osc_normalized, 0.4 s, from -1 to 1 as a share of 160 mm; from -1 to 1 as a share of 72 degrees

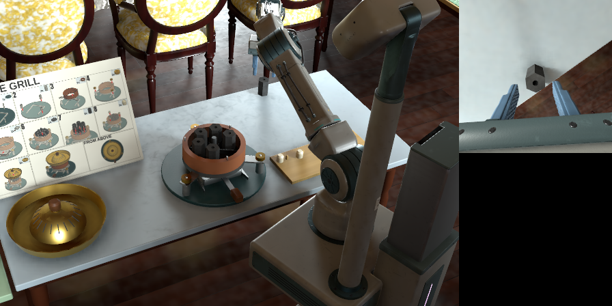R 648 -352 84, 0 0 -100, 79 61 0, 50. Base. Camera -562 1066 1259, 53 -56 -63, -71 -71 3

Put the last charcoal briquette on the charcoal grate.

[-0.008, -0.003, -0.116, -0.007, -0.001, -0.007, 0.08, 0.000, 0.000, 0.000]
